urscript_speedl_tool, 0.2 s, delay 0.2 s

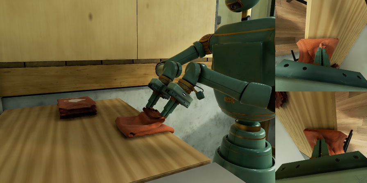R 52 242 869, -54 77 -33, 72 63 30, 4. L 105 241 744, -60 78 -17, -72 -62 -31, 2. Base. Camera 1111, 0 19 98, 100 1 0

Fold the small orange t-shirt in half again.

speedl(in_tool([0.001, 0.044, 0.011, 0.09, 0.00, -0.01]), a=5) # right
rq_move(242) # right
speedl(in_tool([0.000, -0.044, 0.009, -0.08, 0.00, 0.01]), a=5) # left
rq_move(246) # left
set_base([0.000, 0.000, 0.00])
